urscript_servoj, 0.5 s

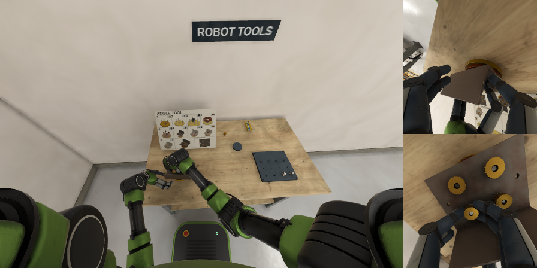R joints -43 15 83 19 -63 150, 454 176 67, 0 0 -100, -34 -94 0, 14, tips 0 -16 144, 12 14 146, -12 16 146. L joints 21 -23 121 20 -64 -148, 393 210 86, 17 -61 -77, 76 58 -29, 69, tips 0 44 145, 12 -42 146, -12 -42 147. Torso joints 708. Base. Head 0 52. Camera 108 2 887, 62 0 -78, 0 -100 0
servoj([-0.7556, 0.2678, 1.4518, 0.3360, -1.1027, 2.6121]) # right
rq_move(227) # right
set_thumb([0.000, -0.016, 0.144]) # right
set_index([0.012, 0.014, 0.146]) # right
set_middle([-0.012, 0.016, 0.146]) # right
servoj([0.3617, -0.3968, 2.1113, 0.3433, -1.1244, -2.5886]) # left
rq_move(115) # left
set_thumb([0.000, 0.044, 0.145]) # left
set_index([0.012, -0.042, 0.146]) # left
set_middle([-0.012, -0.042, 0.147]) # left
set_torso([0.708])
set_base([0.000, 0.000, 0.0000])
set_head([0.0008, 0.9009])

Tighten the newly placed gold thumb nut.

servoj([-0.7220, 0.3030, 1.4068, 0.5239, -1.2454, 2.2604]) # right
rq_move(210) # right
set_thumb([0.000, -0.021, 0.145]) # right
set_index([0.012, 0.019, 0.146]) # right
set_middle([-0.012, 0.021, 0.147]) # right
set_thumb([0.000, 0.043, 0.146]) # left
set_index([0.012, -0.043, 0.147]) # left
set_middle([-0.012, -0.043, 0.147]) # left
set_base([0.000, 0.000, -0.0004])
set_head([-0.0006, 0.9005])
